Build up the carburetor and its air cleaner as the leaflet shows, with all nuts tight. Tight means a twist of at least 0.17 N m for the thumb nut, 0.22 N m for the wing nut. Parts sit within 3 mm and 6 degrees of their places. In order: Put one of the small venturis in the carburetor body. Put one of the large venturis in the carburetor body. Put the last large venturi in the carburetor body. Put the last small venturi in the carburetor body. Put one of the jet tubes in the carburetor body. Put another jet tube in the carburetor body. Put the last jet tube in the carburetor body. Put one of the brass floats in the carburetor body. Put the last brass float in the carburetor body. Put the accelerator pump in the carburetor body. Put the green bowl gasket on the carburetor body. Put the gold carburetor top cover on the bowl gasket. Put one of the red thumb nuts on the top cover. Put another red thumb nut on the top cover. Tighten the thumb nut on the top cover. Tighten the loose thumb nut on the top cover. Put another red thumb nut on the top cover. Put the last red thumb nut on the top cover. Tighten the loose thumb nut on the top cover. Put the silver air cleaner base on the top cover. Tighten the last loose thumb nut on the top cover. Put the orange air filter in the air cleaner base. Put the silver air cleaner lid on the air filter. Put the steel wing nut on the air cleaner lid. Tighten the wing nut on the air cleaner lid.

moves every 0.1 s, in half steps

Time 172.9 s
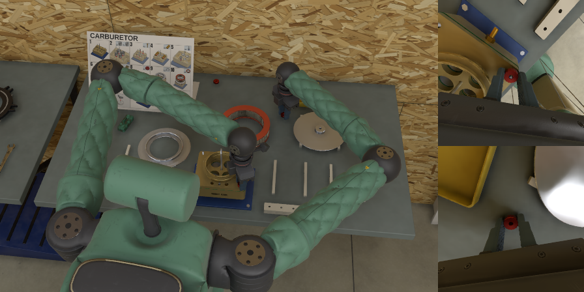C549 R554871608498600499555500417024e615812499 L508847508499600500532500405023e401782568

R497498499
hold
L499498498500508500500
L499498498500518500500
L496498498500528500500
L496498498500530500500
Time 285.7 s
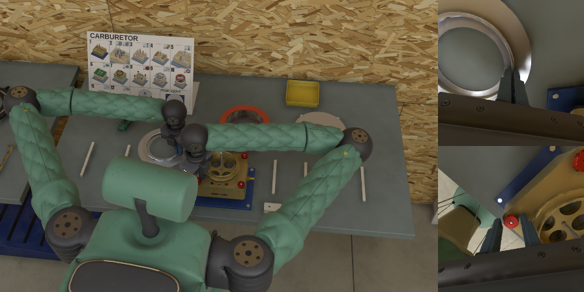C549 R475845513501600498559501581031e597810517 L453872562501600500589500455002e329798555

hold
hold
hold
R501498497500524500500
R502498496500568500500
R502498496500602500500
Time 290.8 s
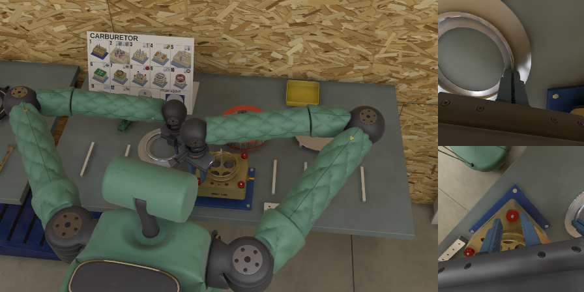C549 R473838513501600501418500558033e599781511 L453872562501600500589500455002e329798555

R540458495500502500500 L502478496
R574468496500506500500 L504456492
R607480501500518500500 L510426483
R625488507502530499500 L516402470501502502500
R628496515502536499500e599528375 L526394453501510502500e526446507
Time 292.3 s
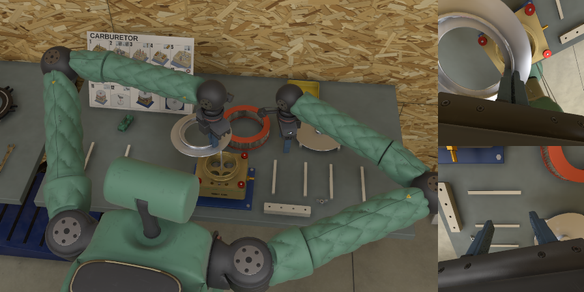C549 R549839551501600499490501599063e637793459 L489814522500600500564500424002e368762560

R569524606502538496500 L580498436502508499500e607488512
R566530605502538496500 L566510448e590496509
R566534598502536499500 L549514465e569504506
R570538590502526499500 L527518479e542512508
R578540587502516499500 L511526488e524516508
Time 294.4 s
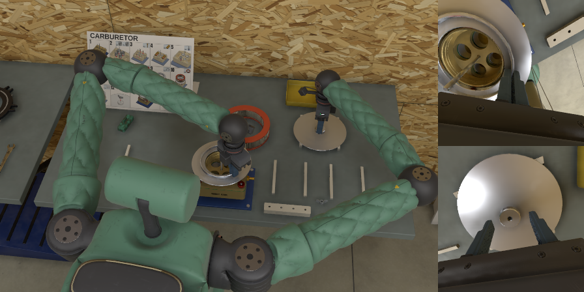C549 R586862591502600499520500598063e633801471 L503837511501600500563499422002e390769565

R499496498 L499496498
hold
L498498497503500501500
L496502498504500502500
L496502498504500502500
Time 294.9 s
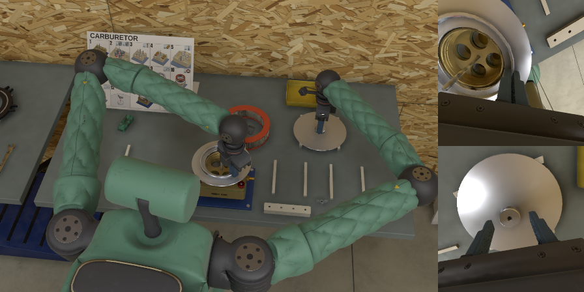C549 R586862591502600499520500598063e633801471 L503837511500600501563501422002e391769565

L496502498504500502500
L496504498
L496506498
L497506499
L497508499500500500514
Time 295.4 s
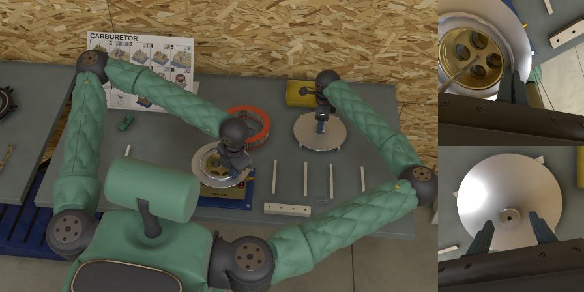C549 R586862591502600499520500598063e633801471 L502839511499600502563502422002e392770565

L499504498500500500507
hold
L499498498500500500500
hold
L496498498
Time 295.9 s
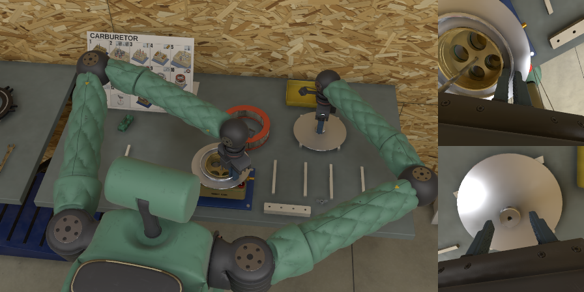C549 R586862591502600499520500598063e633801471 L503840511500600502563502422009e392771566

hold
hold
hold
L499494498
L499482498
L498472501
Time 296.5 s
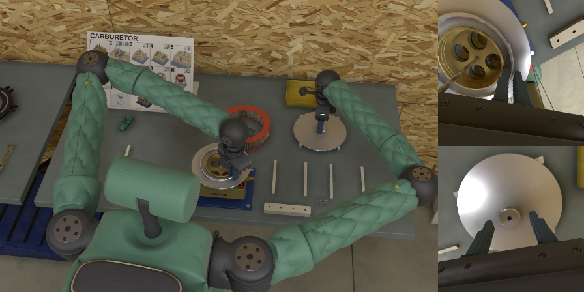C549 R586862591502600499520500598063e633801471 L502839511499600502563502422009e392770565

L499470513500492500500
L498478530500480500500
L499484559500464500500
L500488587500450500500e468500500
L500488611499438498500e464498497
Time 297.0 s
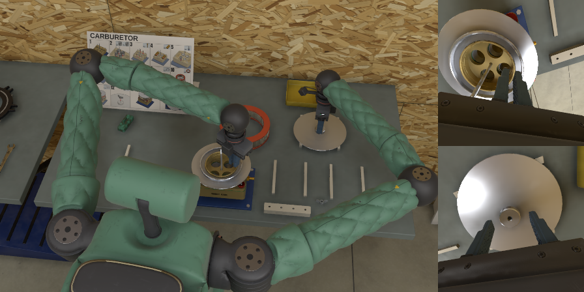C549 R586862591502600499520500598063e633801471 L503834523499600501580501440009e387768565

L498490622501432497540
L495500629502430499540
L493514633502430499537e481518503
L482532628502428499500e479524505
L472544613502430499500e477530506
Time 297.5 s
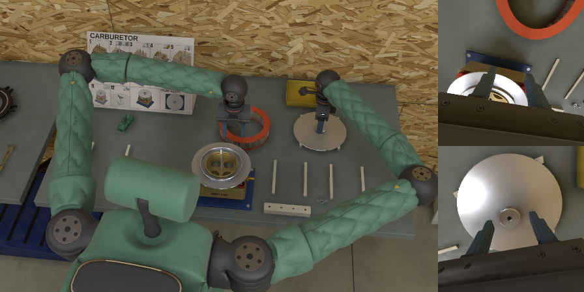C549 R586862591502600499520500598063e633801471 L503837556499600500600501498050e378769564

L468556606502432499500e478536507
L470562595502438499500e487540509
L475562574502446499500e494538509
L484556547502458499500e501534509
L493544522502474499500
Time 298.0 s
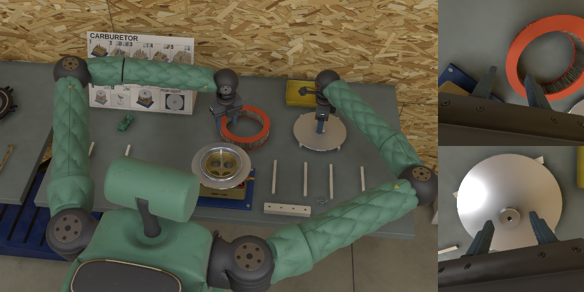C549 R586862591502600499520500598063e633801471 L497853578500600500588500548050e373776566

L497532507502486499500
L499514498502494499500
L498504497
hold
hold
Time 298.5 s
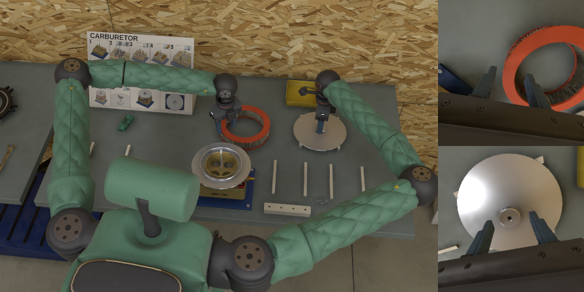C549 R586862591502600499520500598063e633801471 L497857579500600501584499554050e373778566

hold
L498500497
L498506497
L498508497
L497508495
L498508494
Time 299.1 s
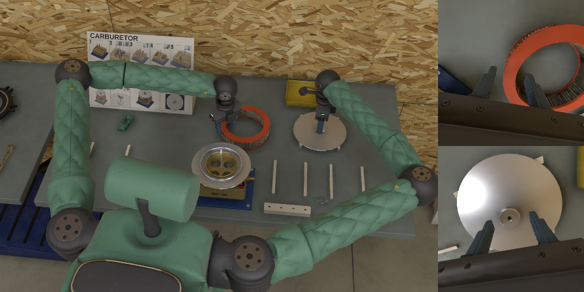C549 R586862591502600499520500598063e633801471 L497859579500600501584500554050e373779566

L499508496
L499508498
L499508498
L498508497
L498508497
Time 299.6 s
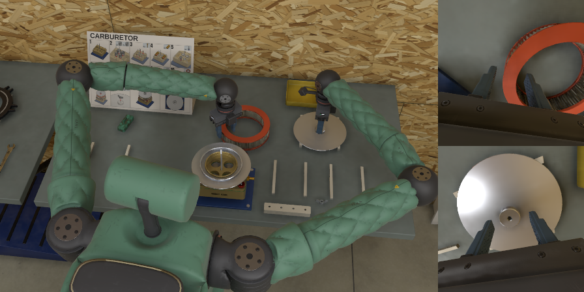C549 R586862591502600499520500598063e633801471 L497862578500600501584499554050e373781567

L498508497
L499510498
L499510498
L497510499
hold
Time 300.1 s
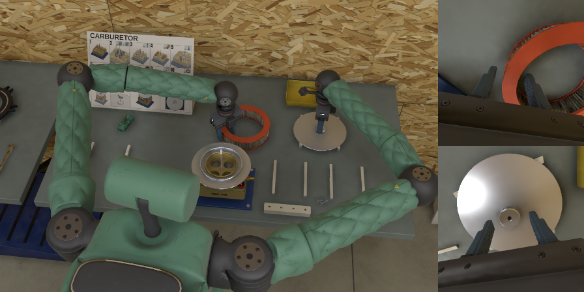C549 R586862591502600499520500598063e633801471 L497866578500600501584500554050e373783567

hold
L498496497500500500460
L498496497500500500460
L499498498500500500460
L499498498500500500477
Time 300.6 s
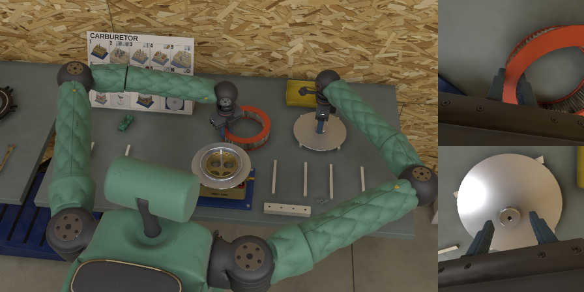C549 R586862591502600499520500598063e633801471 L497866578500600501584500554021e373783567

hold
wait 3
L496478498
L493454497e501486497
L490418492e494466492
L483394482e487454487
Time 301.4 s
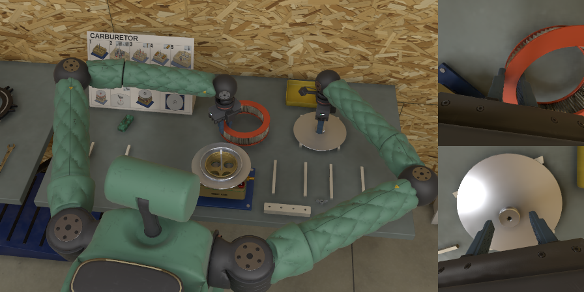C549 R586862591502600499520500598063e633801471 L496855577500600501584500554021e372778566

L470380467e473450482
L459382453e461450478
L451386441e453450474
L452394436e458454473
L457398423e463458474
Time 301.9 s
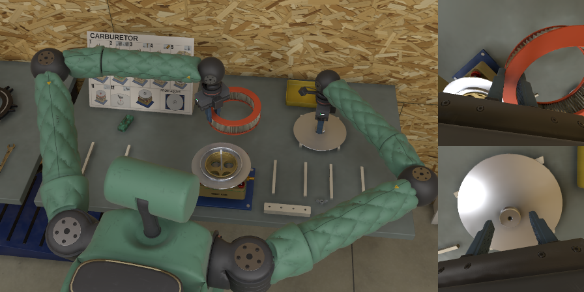C549 R586862591502600499520500598063e633801471 L485826564500600501584500554021e360763559

L462402412499504498500e468458474
L466410400500518500500e474462476
L469426393500532500500e481474482
L471448385500540500500e487484487
L471470385498540501500e486492493
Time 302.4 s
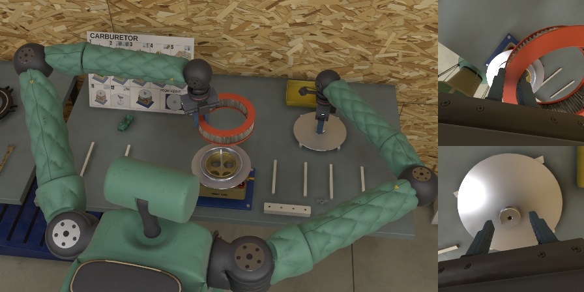C549 R586862591502600499520500598063e633801471 L477808537500600502594500533021e352752552

L473490400498534501500e493498497
L479504418500526500500
L486518447499518498500
L490528471499510498500
L495542489499504498500
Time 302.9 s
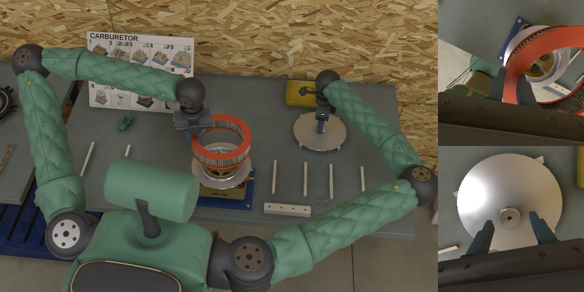C549 R586862591502600499520500598063e633801471 L472812522500600501599500516021e350752551

L497558495e507534517
L496568498e508538519
L496562501e505538518
L497548499
L497532499
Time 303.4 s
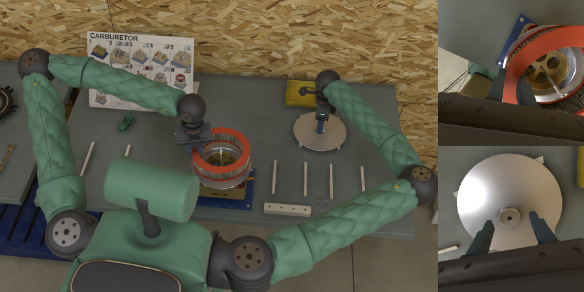C549 R586862591502600499520500598063e633801471 L472828522500600501599500516021e352760555

L499512498
hold
hold
hold
R499498498 L498500497
R498502497 L498504497
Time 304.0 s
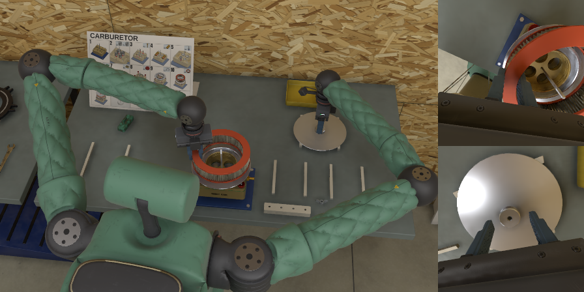C549 R586862591502600499520500598063e633801471 L472829522500600501599500516021e352761556

R499506496 L498506494
R501508494 L500506493
R501508494 L500506493
R499506496 L499508496
R498506497 L499508496
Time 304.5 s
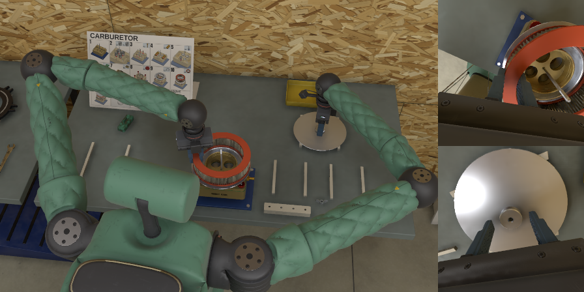C549 R587865590502600499520500598063e633802470 L473832521500600501599500516021e353762557

R496506498 L499508498
R496506498 L499508498499502498500
R496506498 L499508498
R498504497 L498504497
L498500497
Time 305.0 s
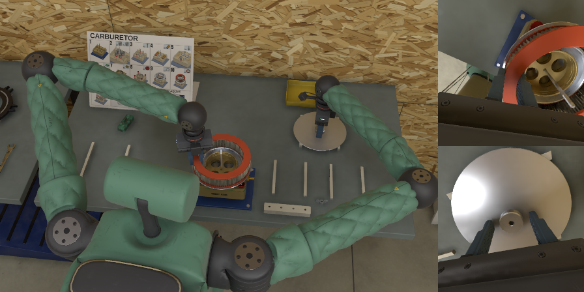C549 R587867590502600499520500598063e633803471 L473834521500600501599500515021e353764557

hold
R499496498500500500460 L499500498500500500515
R497496499500500500460
R497496499500500500460
R499498498500500500460
R499498498500500500490
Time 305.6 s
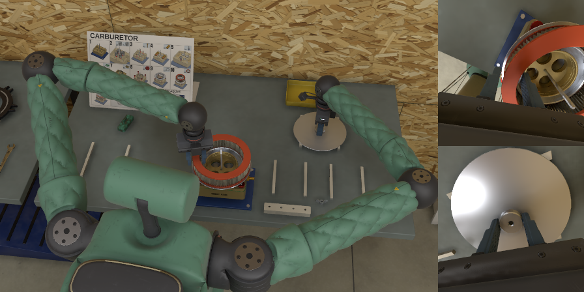C549 R587867590502600499520500598039e633803470 L473835521500600500599500516036e353764557

R499498498500500500490
R499498498500500500490
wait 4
R494480499 L498482497
R488460496 L498466497e498486494
R466438485 L498462497
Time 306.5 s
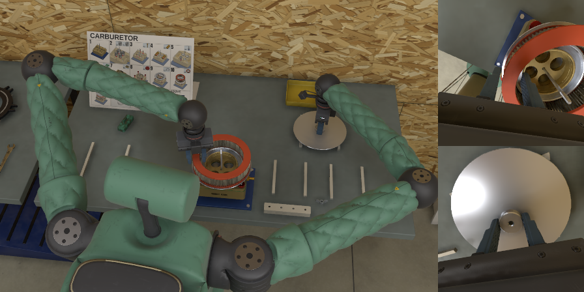C549 R586866590502600499520501598039e633803470 L473833521500600500599500515036e353762557

R445424469e494474509 L491468497
R426420458e494474509 L473478503
R414420452e492472510 L452486511
R407428447e490474514 L424488523500492500500
R405430446 L401484533500482500524
